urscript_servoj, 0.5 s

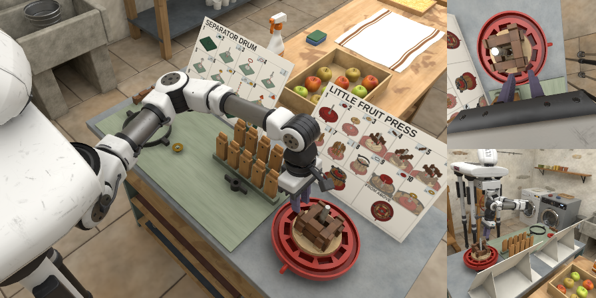R joints -21 93 78 107 83 88 3, 639 -304 183, 0 -23 -97, -100 1 0, 27. Torso joints 682. Base. Camera 157 -489 931, 48 45 -75, 70 -71 2
servoj([-0.3682, 1.6255, 1.3554, 1.8755, 1.4429, 1.5315, 0.0567])
rq_move(192)
set_torso([0.682])
set_base([0.000, 0.000, 0.0000])

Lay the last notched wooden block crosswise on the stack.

servoj([-0.7821, 1.5947, 1.3259, 2.1114, 1.4376, 1.5415, -0.0405])
set_base([0.000, 0.000, 0.0001])
